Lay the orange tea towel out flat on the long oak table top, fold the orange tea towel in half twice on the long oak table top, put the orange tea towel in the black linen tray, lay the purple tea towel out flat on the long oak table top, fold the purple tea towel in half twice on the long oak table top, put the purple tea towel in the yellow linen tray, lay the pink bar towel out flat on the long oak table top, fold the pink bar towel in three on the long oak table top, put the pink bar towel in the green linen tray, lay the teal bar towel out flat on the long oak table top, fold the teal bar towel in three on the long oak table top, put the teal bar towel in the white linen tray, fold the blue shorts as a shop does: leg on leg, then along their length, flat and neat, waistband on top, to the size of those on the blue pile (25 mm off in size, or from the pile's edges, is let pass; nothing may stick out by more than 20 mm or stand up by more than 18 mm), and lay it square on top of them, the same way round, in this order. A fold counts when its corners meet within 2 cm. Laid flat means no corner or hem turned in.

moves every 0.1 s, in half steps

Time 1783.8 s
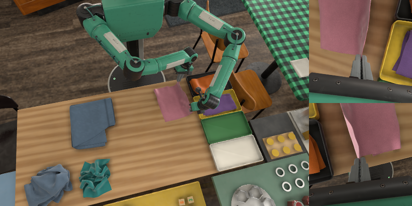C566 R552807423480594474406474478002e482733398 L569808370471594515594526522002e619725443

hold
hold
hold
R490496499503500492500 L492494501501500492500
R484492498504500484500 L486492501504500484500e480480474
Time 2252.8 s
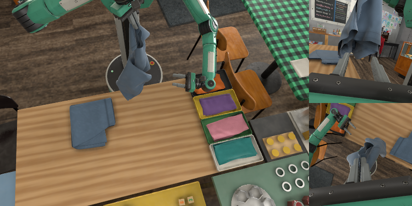C566 R490663401529596498432519430003e391652403 L538769403401487510510500600050e595750488

R509496515500518498500e504486504 L504496504498506498500
R509498515500518498500 L504498504498506498500
R506498517500518500500 L502498502500506498500
R508498517500518500500 L502496504500506498500
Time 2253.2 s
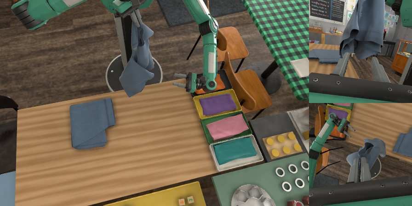C566 R492663404529596493423519439003e392649404 L539769403402488514514500599050e595749486

R510496517500518500500 L502496504
R508496517500516498500 L504498504498504498500
R509496515500516498500 L503498506498506498500
R507498515500518500500 L504496504500506498500
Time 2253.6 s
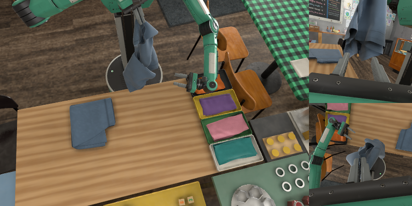C566 R495663407529595490416520450003e394647405 L540768404402489518518500598050e595748484

R507498515500518500500 L502496502500506498500
R509496515500518500500 L502494502500506498500
R509496515500518500500 L502494504500506498500
R509496515500518498500 L504494504498506498500
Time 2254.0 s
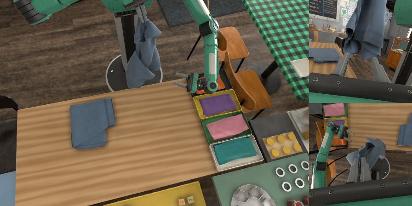C566 R497663409527595486410519461003e396644405 L541768404403490522522500598050e594747482

R507496515500518498500 L504496504498504498500
R507496515500518500500e512482505 L504496504500504498500
R508498517500518500500 L504496504500506498500
R508496517498518498500 L502496504498506498500
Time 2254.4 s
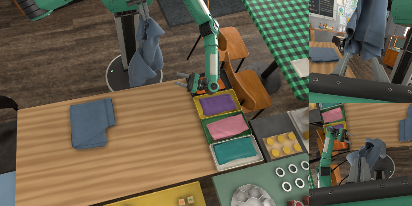C566 R499663412525595482406520474003e399640407 L542767404404492526526500597050e594745481

R509498515500518498500 L502496504498506498500
R507498515500518500500 L502496504500506498500
R506498517500518500500 L502496502500506498500
R506496517500518500500 L502496504
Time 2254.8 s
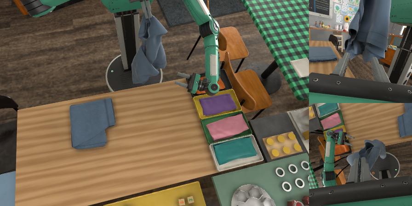C566 R502663415523595478403520486003e402637408 L543767405405493530530500595050e594744479

R506496517500518500500 L504494504498504498500
R508496517500516498500 L504496504500506498500
R509496515500516498500 L502494502500506498500
R507496515500518500500 L502496504500506498500
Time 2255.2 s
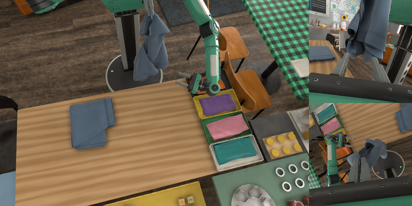C566 R504662417520595475402521499003e405634409 L544766405406494533533500594050e594743477

R505498515500518500500 L502496504498506498500
R503498510
hold
R496496504
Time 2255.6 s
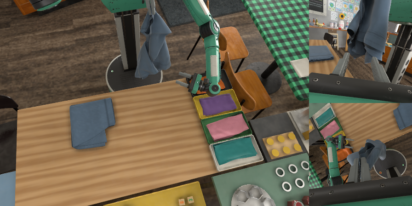C566 R505663419519595474402521505003e408632410 L544766405407495535535500594050e593743476

Re496498504
hold
hold
hold
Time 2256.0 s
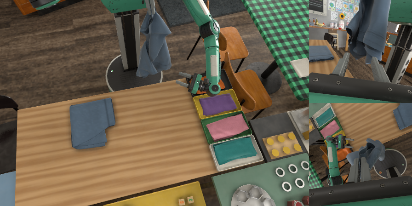C566 R505662419519595474402521505003e407631411 L544766405407495535535500594050e594743476

hold
L496498502
R496498502 L494498501
hold
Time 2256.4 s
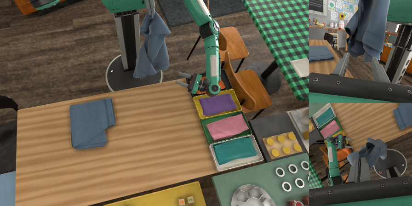C566 R505663419519595474402521505003e407631411 L544766405407495535535500594050e593743476

R496496502
hold
hold
hold
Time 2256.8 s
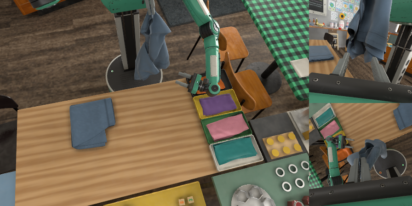C566 R505662418519595474402521505003e407632411 L544766405407495535535500594050e593743476

hold
hold
hold
hold
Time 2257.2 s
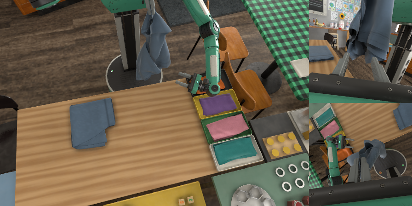C566 R505662418519595474402521505003e407632411 L544766405407495535535500594050e593743476

hold
hold
hold
hold
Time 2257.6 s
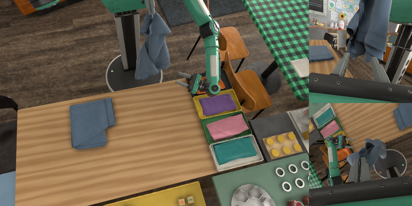C566 R505662418519595474402521505003e407632411 L544766405407495535535500594050e593743476

hold
hold
hold
hold
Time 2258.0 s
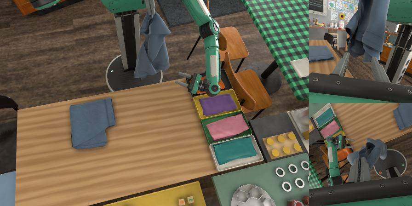C566 R505662418519595474402521505003e407632411 L544766405407495535535500594050e593743476

hold
hold
hold
hold
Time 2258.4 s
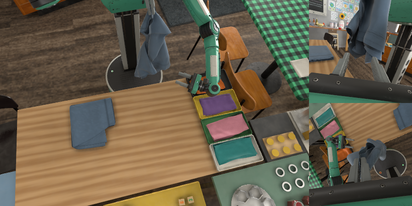C566 R505662419519595474402521505003e407632411 L544766405407495535535500594050e593743476

hold
hold
hold
hold
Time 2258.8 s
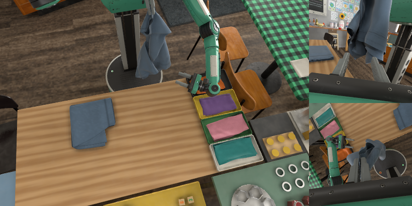C566 R505662419519595474402521505003e407632411 L544766405407495535535500594050e593743476

hold
hold
hold
hold
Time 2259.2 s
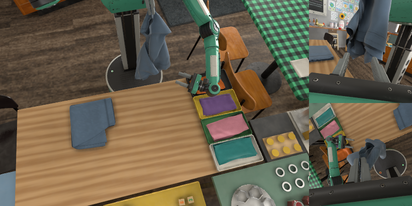C566 R505662418519595474402521505003e407632411 L544766405407495535535500594050e593743476

hold
hold
hold
hold
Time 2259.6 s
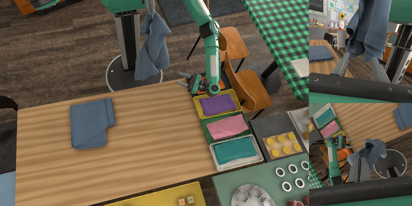C566 R505662418519595474402521505003e407632411 L544766405407495535535500594050e593743476

hold
hold
hold
hold
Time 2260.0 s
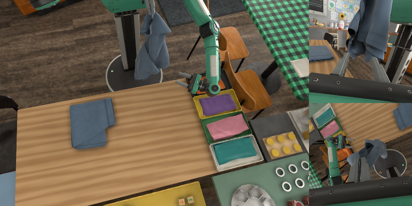C566 R505662418519595474402521505003e407632411 L544766405407495535535500594050e593743476

hold
hold
hold
hold
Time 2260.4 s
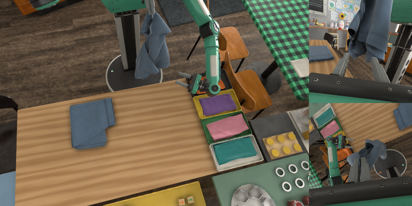C566 R505662418519595474402521505003e407632411 L544766405407495535535500594050e593743476

hold
hold
hold
hold
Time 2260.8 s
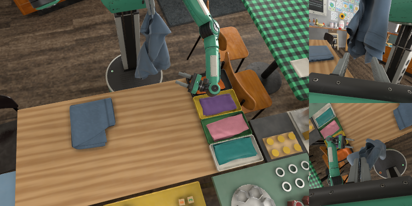C566 R505662418519595474402521505003e407632411 L544766405407495535535500594050e593743476

hold
hold
hold
hold
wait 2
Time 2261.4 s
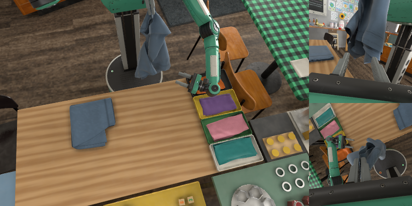C566 R505662418519595474402521505003e407632411 L544766405407495535535500594050e593743476

hold
hold
hold
hold
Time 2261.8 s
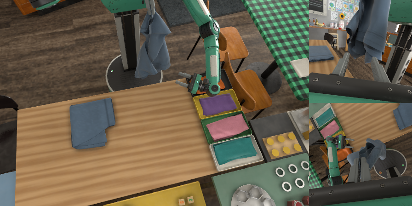C566 R505662419519595474402521505003e407632411 L544766405407495535535500594050e593743476

hold
hold
hold
hold
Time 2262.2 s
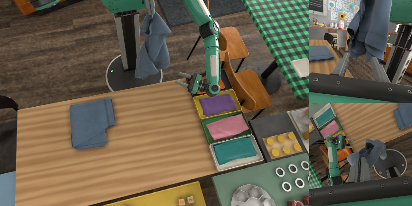C566 R505662419519595474402521505003e407632411 L544766405407495535535500594050e593743476

hold
hold
hold
hold
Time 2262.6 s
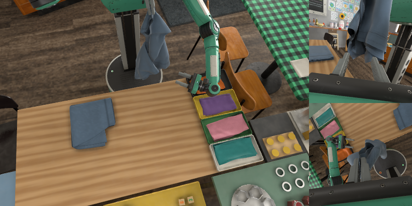C566 R505662419519595474402521505003e407632411 L544766405407495535535500594050e593743476

hold
hold
hold
hold
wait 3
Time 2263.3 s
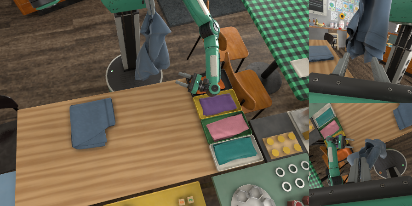C566 R505662418519595474402521505003e407632411 L544766405407495535535500594050e593743476

hold
hold
hold
hold
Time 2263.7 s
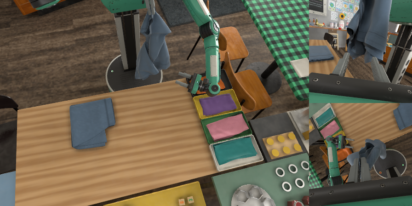C566 R505662418519595474402521505003e407632411 L544766405407495535535500594050e593743476

hold
hold
hold
hold
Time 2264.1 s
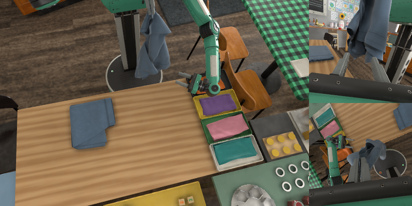C566 R505662419519595474402521505003e407632411 L544766405407495535535500594050e593743476

hold
hold
hold
hold
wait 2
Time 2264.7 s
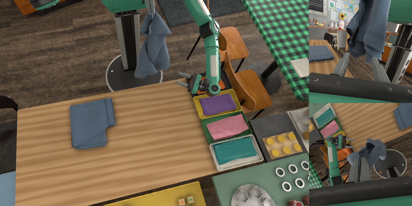C566 R505662419519595474402521505003e407632411 L544766405407495535535500594050e593743476

L510496519500486500506
L523494536500472500500
L532494547500466500500
L530494547500466500500
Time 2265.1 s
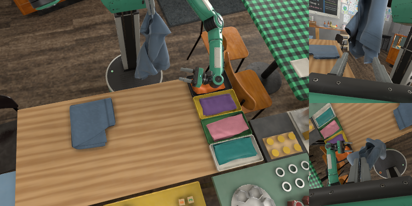C566 R505662419519595474402521505003e407632411 L549766412402495517517500599056e602745491

R496498504500502500500 L530496545500466500500
L528494543500466500500
L528494543500466502500e518504604
L528494545500466502500e504514607
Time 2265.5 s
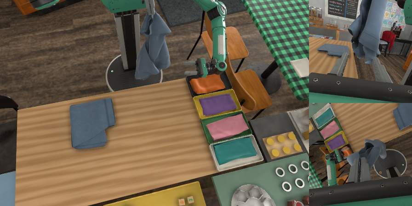C566 R505663418518595474402521505003e407631410 L556765421401495491491500600056e610744514

L509494547500468500500e498512606
L489494549500468500500e492512604
L477496550500470500500e484510603
L475498550500470502500e474514602
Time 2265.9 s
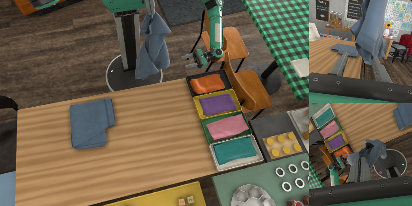C566 R505663419518595474402520505003e407631410 L554764432405496468468500595056e609746538

L477496550500470502500e466512601
L479496550500470500500e456514602
R498496502 L479494550500470500500e454506600
L477496550500470500500e459496594
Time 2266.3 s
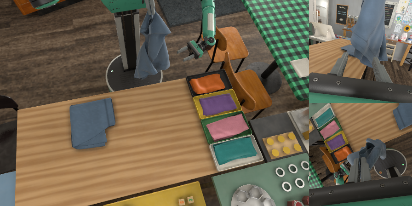C566 R505663419518595474402520505003e407632410 L550764442415496447447500585056e601748560

L477496550500470502500e457490590
L479496546498470502500
L487496529498482500500
L493498511500494500500
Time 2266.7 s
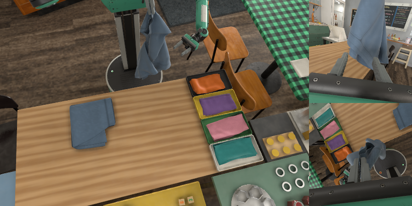C566 R505662419519595474402521505003e407632410 L547763450425495434434501575056e592746577

hold
hold
hold
hold
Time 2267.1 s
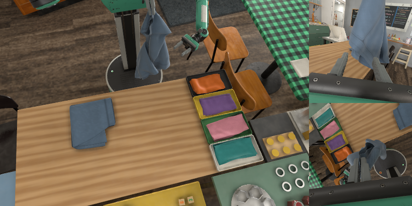C566 R505663418518595474402520505003e407632410 L547763449425495434434500575056e592746577

hold
L496498502
L496498502
hold
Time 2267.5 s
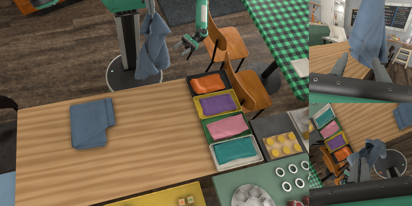C566 R505663419518595474402520505003e407632410 L547763450425495434434500575056e592746577

hold
hold
hold
hold
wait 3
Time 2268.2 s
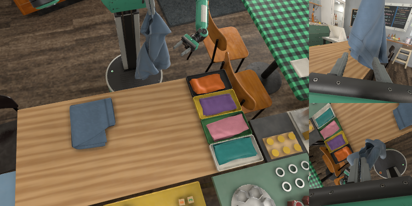C566 R505663419518595474402520505003e407632410 L547763450425495434434500575056e592746577

hold
hold
hold
hold
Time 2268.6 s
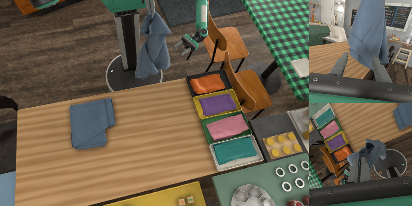C566 R505663419518595474402520505003e407632410 L547763450425495434434500575056e592746577

hold
hold
hold
hold
hold
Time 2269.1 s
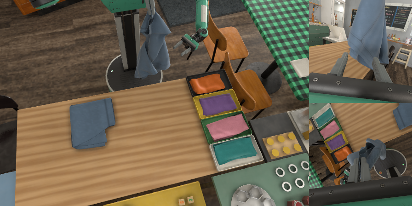C566 R505663419518595474402520505003e407632410 L547763450425495434434500575056e592746577

L492498481500514500514
L488498461500526500500
L489496451500530500500
L491496453500530500500
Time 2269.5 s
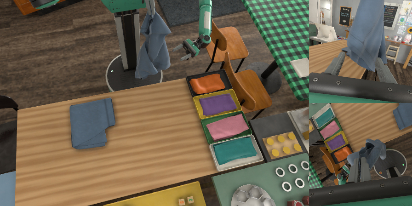C566 R505663418518595474402520505003e407632410 L545763441415494448448500586070e598748564

L488496455500532498500
L488496459500530498500
R493496505500500498500 L492494475500518498500
hold
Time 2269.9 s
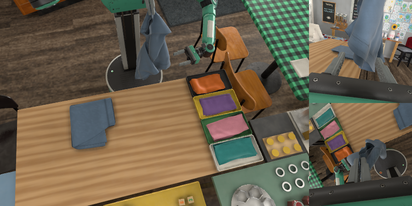C566 R505663418519595474402521505003e407632410 L544763434407495463463500593070e602751546

hold
hold
hold
R498498500
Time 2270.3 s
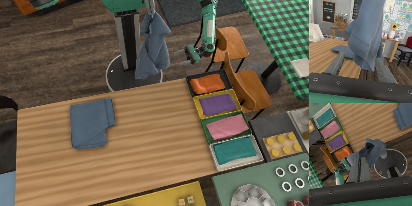C566 R505662419519595474402521505003e407632410 L544763434407495463463500593070e602751546

L498500498
L498500498
hold
hold
hold
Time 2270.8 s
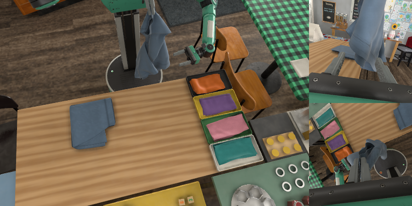C566 R505663418519595474402521505003e407632410 L544763434407495463463500593070e602751546

hold
hold
hold
hold
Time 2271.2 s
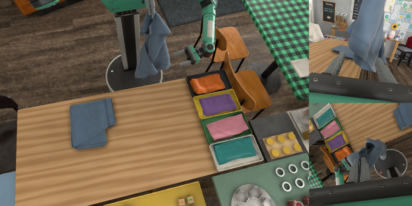C566 R505663418519595474402521505003e407632410 L544763434407495463463500593070e602751546

hold
L488498499
L477496494
L471494491
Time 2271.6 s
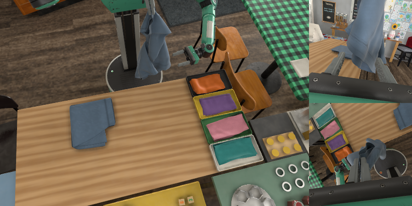C566 R505663419519595474402521505003e407632410 L542763433407495463463500593070e602752545

L473494491
L475496491
L475498491
L473496493
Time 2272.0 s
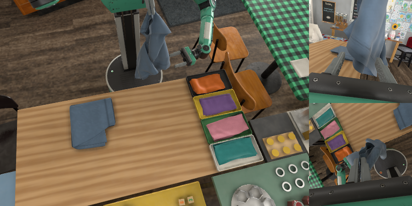C566 R505663418519595474402521505003e407632410 L537762431407495463463500593070e600754543

L473496493
L475496493
L475496493
L473496493
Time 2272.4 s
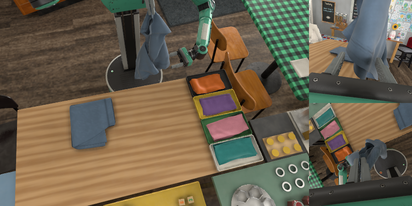C566 R505663418519595474402521505003e407632410 L531762429407495463463500593070e599756541

L473498491
L473498491
L475496491
L484496496
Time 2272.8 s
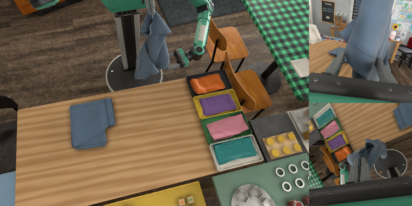C566 R505663418519595474402521505003e407632410 L526762427407495463463500593070e597758538

hold
hold
L498498502
hold
